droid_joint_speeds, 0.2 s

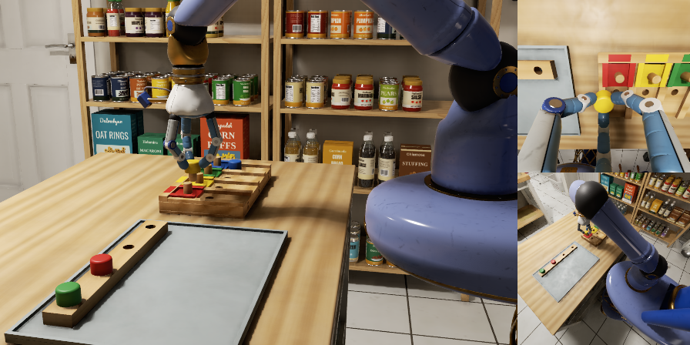R joints -22 48 -49 91 40 61 82, 561 -91 110, -1 -1 -100, -50 -87 1, 25, tips 0 -20 145, 18 10 146, -18 10 146. Torso joints 527. Base. Camera 227 916 384, 19 -94 -27, -98 -20 0

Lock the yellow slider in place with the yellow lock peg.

[0.44, 0.09, -0.05, -0.04, 0.07, 0.05, -0.48, 0.93, 0.000, 0.000, 0.000, 0.000, 0.000, 0.000, 0.000, 0.000, 0.000, 0.009, 0.000, 0.000, 0.00]
